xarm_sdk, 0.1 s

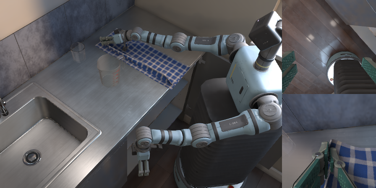R 689 -538 951, 81 -36 -46, -52 -80 -29, 2. L 553 212 860, 0 0 -100, 0 -100 0, 120. Camera 675 782 2090, -11 -61 -78, -99 13 4
right.set_servo_cartesian([688.7, -538.1, 951.2, -147.8, -57.0, -60.8])
right.set_gripper_position(11)
left.set_servo_cartesian([552.7, 211.8, 859.9, -179.9, 0.0, -0.1])
left.set_gripper_position(850)

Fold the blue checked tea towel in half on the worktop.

right.set_servo_cartesian([691.1, -535.9, 944.9, -146.3, -57.0, -62.9])
right.set_gripper_position(0)
left.set_servo_cartesian([552.4, 211.7, 860.1, -180.0, 0.0, -0.1])
